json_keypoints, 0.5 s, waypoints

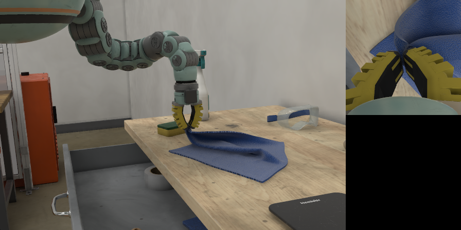R 360 -253 974, -2 -4 -100, 63 -77 1, 3. Camera -608 -718 1233, 86 46 -21, 46 -89 -3
{"arm": {"points": [362.9, -249.3, 1093.7, 352.8, -244.5, 973.7, 367.6, -262.5, 974.0]}}

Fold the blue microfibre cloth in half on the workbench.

{"arm": {"points": [351.8, -247.0, 1075.2, 343.8, -237.3, 955.2, 357.9, -258.0, 955.2]}}
